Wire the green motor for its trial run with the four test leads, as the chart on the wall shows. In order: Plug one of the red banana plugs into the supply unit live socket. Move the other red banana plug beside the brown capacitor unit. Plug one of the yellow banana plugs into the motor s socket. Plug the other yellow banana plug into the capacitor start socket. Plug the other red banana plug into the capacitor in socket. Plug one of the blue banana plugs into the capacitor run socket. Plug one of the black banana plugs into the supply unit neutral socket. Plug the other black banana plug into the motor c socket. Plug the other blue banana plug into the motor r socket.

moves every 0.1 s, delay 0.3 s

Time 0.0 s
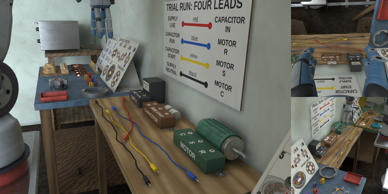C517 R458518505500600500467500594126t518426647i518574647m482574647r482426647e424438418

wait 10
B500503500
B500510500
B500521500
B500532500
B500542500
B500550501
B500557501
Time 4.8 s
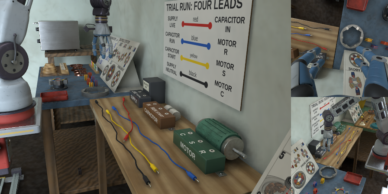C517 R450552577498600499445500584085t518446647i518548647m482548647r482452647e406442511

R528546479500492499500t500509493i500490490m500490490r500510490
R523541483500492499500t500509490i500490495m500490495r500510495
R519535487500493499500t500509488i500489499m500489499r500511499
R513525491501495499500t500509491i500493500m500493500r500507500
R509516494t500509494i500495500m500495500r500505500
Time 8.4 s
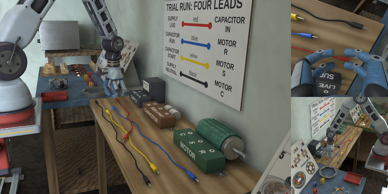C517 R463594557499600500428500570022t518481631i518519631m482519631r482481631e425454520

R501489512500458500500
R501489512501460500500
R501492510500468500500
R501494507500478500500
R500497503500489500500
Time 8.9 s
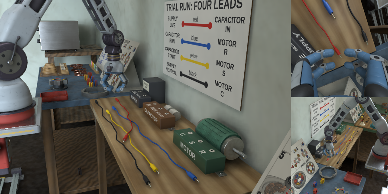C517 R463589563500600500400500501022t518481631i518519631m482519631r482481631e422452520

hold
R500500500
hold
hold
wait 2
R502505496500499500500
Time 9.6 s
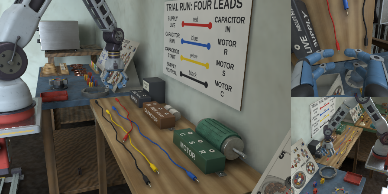C517 R463587565500600500402500481022t518481631i518519631m482519631r482481631e421452520

R504512491500497500500
R505522485500496500500
R506529483500496500500
R505530487500497500500
R503526493t500502500i500498500m500498500r500502500
R500518497t500505500i500495500m500495500r500505500
R500510499t500505500
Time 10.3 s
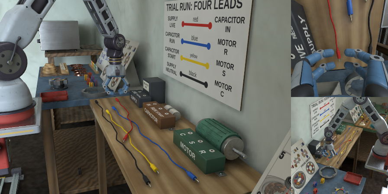C517 R465597559500600500403500475022t518481631i518519631m482519631r482481631e428457522

R500504500t500504500i500495500m500495500r500505500
Rt500503500i500495500m500495500r500505500
Rt500503500i500495500m500495500r500505500
Rt500503500i500495500m500495500r500505500
Rt500504500i500495500m500500499r500500499
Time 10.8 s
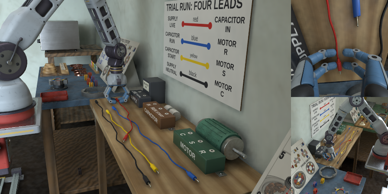C517 R466603558500600500403500475012t518486631i518514631m482514631r482486631e431460524

Rt500504500i500495500m500500499r500500499
Rt500504500i500495500
Rt500504500i500495500
Rt500505500i500494500
Rt500505499i500494499
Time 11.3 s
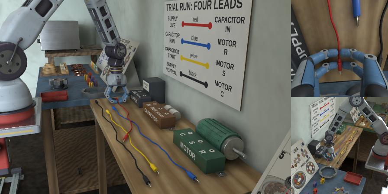C517 R465603558500600500403500475001t518491631i518507631m482513631r482487631e430460524

Rt500505496i500492495m500493497r500507497
Rt500513489i500480484m500481488r500519488
Rt500520482i500471473m500472478r500528478
Rt500521482i500469471m500471476r500529476
Ri500470473m500472478
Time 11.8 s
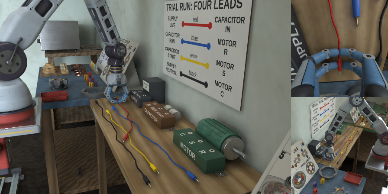C517 R466603558500600500403500475000t518492632i518506632m482512630r482488630e430460524

Rr500528478
hold
hold
R500498500
R500495499500499500500
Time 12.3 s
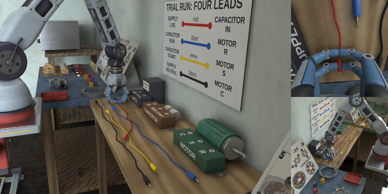C517 R465603558500600500403500475000t518493631i518505630m482510628r482489629e431460524

R502490500498497499500
R503484500495493498500
R505480501491488495500
R508478502486483492500
R510478503482480489500
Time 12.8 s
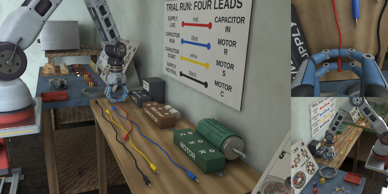C517 R466601558501600498404500472000t518493631i518505630m482510628r482489629e428458523

R509477502479477486500
R509478503477476483500
R510481505477476481500
R510484506477477479500
R509485505477476478500r500529478
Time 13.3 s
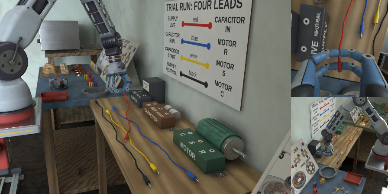C517 R471589558523594473420503440000t518493631i518505630m482509628r482489629e419456529

R508488505478476477500
R508489504480476477500
R508491504482475477500
R507491503484474478500
R507492503486474479500
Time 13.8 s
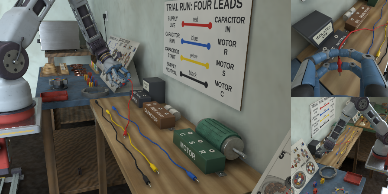C517 R477580560568562461452498412000t518493631i518504630m482509628r482490629e411461540

R507492502490474481500
R508492502494475484500i500471474
R508492500497475486500
R509493500501476489500
R509494499505477491500t500521482
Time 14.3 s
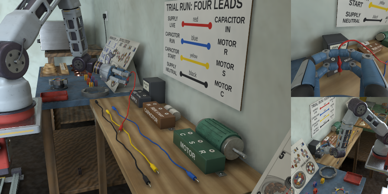C517 R482574562597524490493485401000t519493631i518504630m482509628r482490629e412468546

R511497500508480494500
R514502501509483496500
R517506503509487497500m500472479
R518510504508491498500
R516510505506494499500
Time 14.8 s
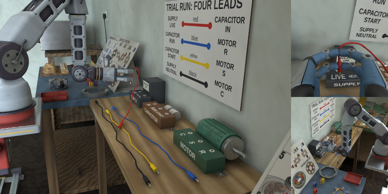C517 R487570564595507529529490405000t519493631i518504630m482509628r482490629e427472542

R512508503504497499500
R507504502
hold
R500500500500499500500
hold
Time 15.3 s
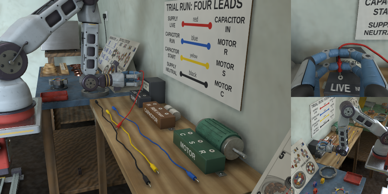C517 R494574566591500541541500409000t519493631i518504630m482509628r482490629e437480541

hold
hold
hold
R500503499502500499500
R500506499503500497500
R501510499504500496500
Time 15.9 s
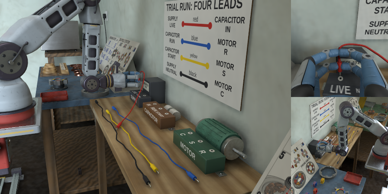C517 R495574566591500541541500409000t519493631i518504630m482509628r482490629e438480540

R501510499504501496500
R502509500
R502507501
R502505500
R500504499
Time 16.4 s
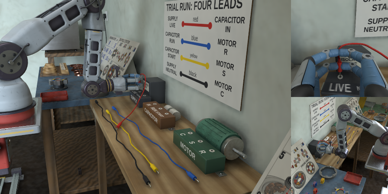C517 R495578566591493541541503409000t519493631i518504630m482509628r482490629e441488544

hold
hold
R500501500
hold
hold
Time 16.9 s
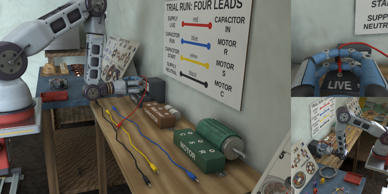C517 R495580566591493540541503409000t519493631i518504630m482509628r482490629e442490545

R500503500
R500505500
R500509500
R500511500
R500511500
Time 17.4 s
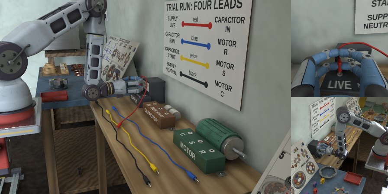C517 R495581566591493540541503409000t519493631i518504630m482509628r482490629e442491545

R500510500
hold
R501507500
hold
hold
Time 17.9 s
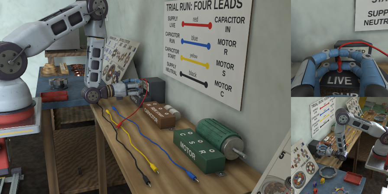C517 R495583566591493540541503409000t519493631i518504630m482509628r482490629e443494546

R501505500
R501503500
R501501500
R500499500
R500499500
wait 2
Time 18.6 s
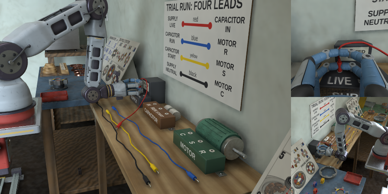C517 R495583566591494540541503409000t519493631i518504630m482509629r482490629e443493546

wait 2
R500501500t500514487i500479482m500480486r500521485
Rt500500495i500498495m500496497r500505496
Rt500490499i500513500m500508501r500493501
Rt500488500i500516501m500510502r500491501
Rt500488501i500517502m500511502r500491502
Rt500495501i500508501m500507502r500494501
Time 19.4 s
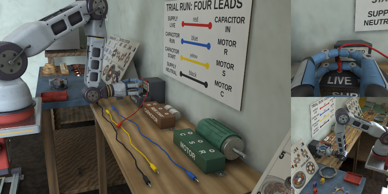C517 R495583566591493540541503409000t519490629i518506629m482511629r482488629e443493546

Ri500502500m500502500r500498500
Rt500501500i500498500r500501500
Rt500501500
Ri500499500m500499500
R498499498
R494498496
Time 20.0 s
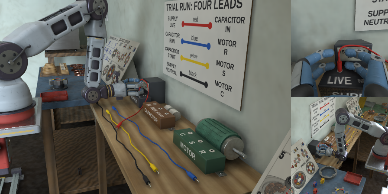C517 R495583566591493540541503409023t519480631i518519631m482520630r482481631e443493546

R488492494501501501500
R481485491503504503500
R476476487507507506500
R474472483510511508500
R478473481513514509500
R484478480515516509500
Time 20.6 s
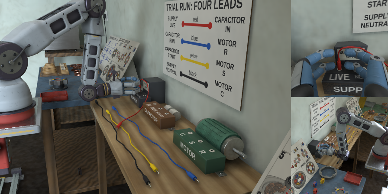C517 R489579562593495537537507408022t519481631i518519631m482519630r482481631e435486547

R491487479515517508500
R496495479514517507500
R499500479514517507500
R498501478514518506500
R498502478515518505500
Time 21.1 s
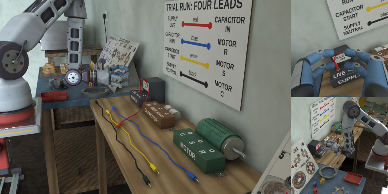C517 R481568551599503513511533406022t519481631i518519631m482519630r482481631e419471546

R499502478516518505500
R499502477517519504500
R498501477518520503500
R497502477519521503500
R497502478520521502500
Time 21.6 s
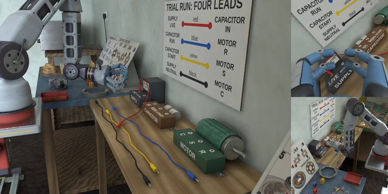C517 R480569539598514484479557421022t519481631i518519631m482519630r482481631e415466543

R497503479521522502500
R497503480521523501500
R496503480522524500500
R497504480522525500500
R496504480523525499500
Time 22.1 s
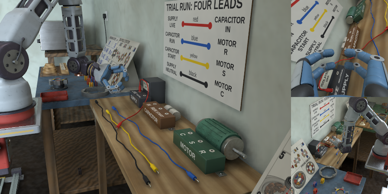C517 R478571526585529456453578460022t519481631i518519631m482519630r482481631e415460536

R496505481523526498500
R495504481523527497500
R496504482523528497500
R496503483523529496500
R497503483523530496500
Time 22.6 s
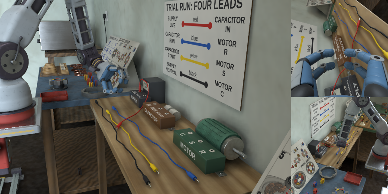C517 R475574515561549438450585517022t519481631i518519631m482519630r482481631e417454526

R497502484522531495500
R498502484521531495500
R498502485521532494500
R499502485521533494500
R500502485520534493500
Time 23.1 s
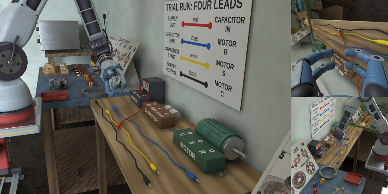C517 R472576506532572438481569570022t519481631i518519631m482519630r482481631e420448512

R500501484518534493500
R501501484517534493500
R502500485517535493500
R502501485517536493500
R502503485516536493500
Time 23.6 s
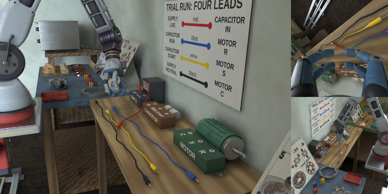C517 R471577499509589455538539584022t519481631i518519631m482519630r482481631e420443498

R503506485514536494500
R504507486513536494500
R505510485512537495500
R505512484511537496500
R505513485509535497500
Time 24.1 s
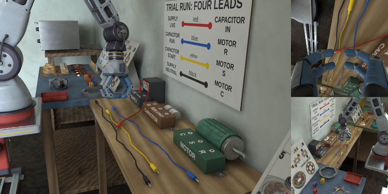C517 R472580492499598480587511549022t519481631i518519631m482519630r482481631e421441487

R504512486508531497500
R503509489505523497500
R502506492503515498500
R501503496502508499500
hold
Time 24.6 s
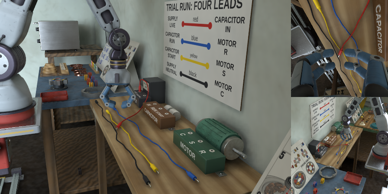C517 R475586485499600498599501490022t519481631i518519631m482519630r482481631e426443479

hold
hold
hold
R501502501503501500500
R501505501507504499500
R501511501511507498500
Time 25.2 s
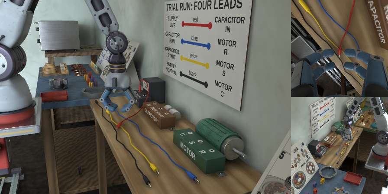C517 R475587483500600500598500480022t519481631i518519631m482519630r482481631e427443478

R502516501513508497500
R503521502511507496500
R502523502507504497500
R502522503503502498500
R502520503t500501500i500498500m500498500r500502500
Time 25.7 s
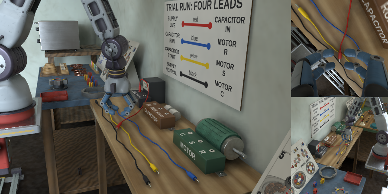C517 R476592485504599516596501470022t519481631i518519631m482519630r482481631e433446474

R501514503t500505500i500495500m500495500r500505500
R501508503
R500503502t500504500i500495500m500495500r500505500
Rt500503500i500495500m500495500r500505500
Rt500503500i500495500m500500501r500505500
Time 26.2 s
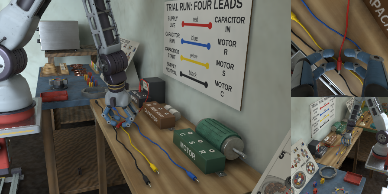C517 R477602486507598520595500468017t519483631i518517631m482517630r482484631e441451474

Rt500503500i500495500r500505500
Rt500504500i500495500m500501500r500505500
Rt500504500i500495500r500501500
Rt500504500i500495500
Rt500504500i500495500
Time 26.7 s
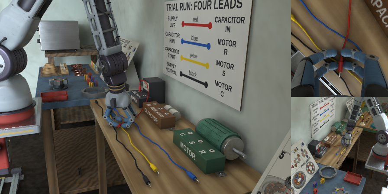C517 R477602486507598519595499468005t519488631i518510631m482516630r482490631e441451474

Rt500504500i500495500
Rt500504500i500494500m500500501
Rt500505499i500495499
Rt500506498
Rt500507498
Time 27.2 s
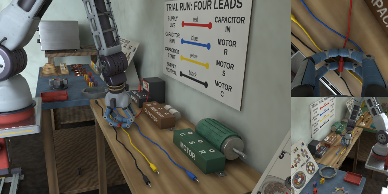C517 R477602486507598520595500468000t519493632i518505632m482517630r482490631e441452474

Rt500504497i500493496m500497499r500504498
Rt500510492i500483488m500487494r500514492
Rt500517485i500473477m500476485r500524483
Rt500522480i500467468m500470478r500528475
Rr500527476
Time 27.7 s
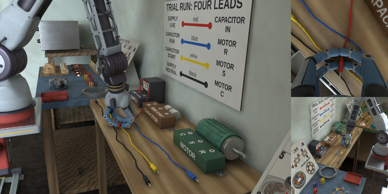C517 R477602486507598520595500468000t519494633i518506633m482516630r482491631e441452474

Ri500468470r500527477
Rt499521482m500472480r500527478
hold
hold
R501497500
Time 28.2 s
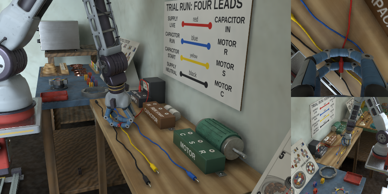C517 R477602486507598520595500468000t518495631i518504632m482514629r482494629e441452474

R501493500501501500500t501521482
R505484504505503500500
R510476509510505500500
R517469515518508500500
R521467518526511499500
R524469519533514497500
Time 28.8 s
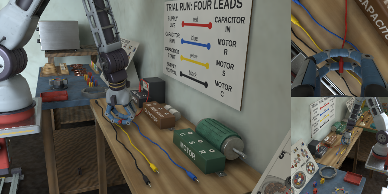C517 R479596488508596526593502464000t519495631i518504632m482514629r482494629e437449473

R525473520536516495500
R524479518537517493500
R522483516535518490500
R521485514531520487500
R519486515526521484500
